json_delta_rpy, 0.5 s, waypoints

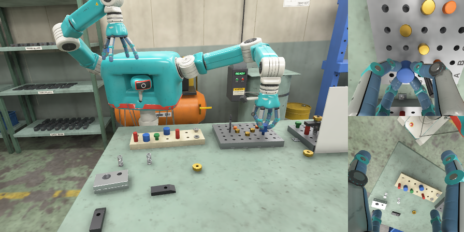R 352 39 322, 0 0 -100, 0 100 0, 126, tips 0 -73 123, 72 0 123, 0 72 123, -72 0 123. L 385 613 66, 0 0 -100, -53 -85 0, 21, tips 0 18 123, 18 0 123, 0 -17 123, -16 0 122. Base. Camera 1156 452 395, -91 -22 -36, -22 97 -4

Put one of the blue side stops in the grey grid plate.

{"right": {"position": {"x": 0.1, "y": 0.0, "z": 0.0}}, "left": {"position": {"x": 0.7, "y": 0.4, "z": -3.1}, "grip": 0.05, "thumb": {"thumb_x": 1.0, "thumb_y": -12.9, "thumb_z": -6.8}, "index": {"index_x": -19.9, "index_y": 2.0, "index_z": -10.0}, "middle": {"middle_x": 4.0, "middle_y": 14.0, "middle_z": -7.0}, "ring": {"ring_x": 13.1, "ring_y": 2.0, "ring_z": -6.5}}}
